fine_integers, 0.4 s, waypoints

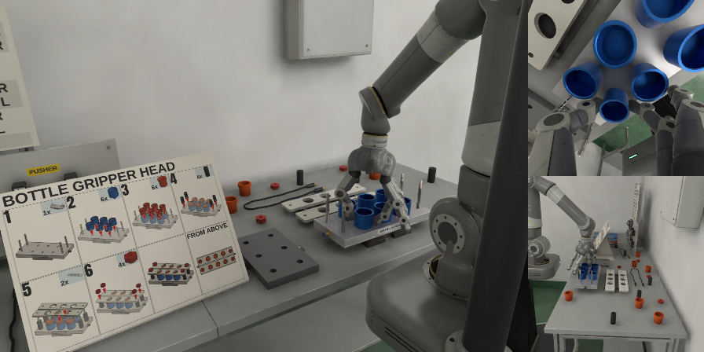R 353 -40 76, -4 13 -99, -78 -62 -5, 39, tips 0 -34 175, 30 94 177, 0 28 177, -30 99 175. Base. Camera -268 625 524, 80 -48 -36, -53 -85 -4
35275,-3969,7646,-27404,13134,1349,3875,0,-3384,17477,3034,9423,17667,0,2820,17707,-3034,9898,17509,0,0,0

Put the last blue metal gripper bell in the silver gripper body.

35397,-4040,7859,-27373,13133,1292,3966,0,-3541,17501,3034,9492,17601,0,3022,17742,-3034,9888,17515,1,-1,0
